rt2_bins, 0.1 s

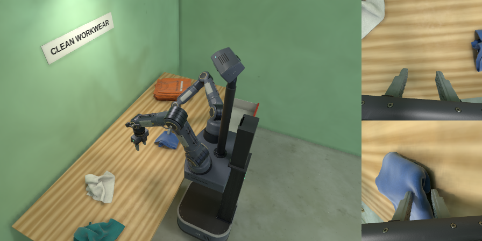R 426 -136 836, -3 64 -77, 4 -77 -64, 34. L 430 234 1062, 8 -2 -100, -20 -98 0, 50. Base. Camera -221 1014 2184, 32 -66 -68, -91 -42 -1

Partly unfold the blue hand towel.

0 128 120 130 128 128 128 177 128 128 128 128 128 128 138 128 128 128
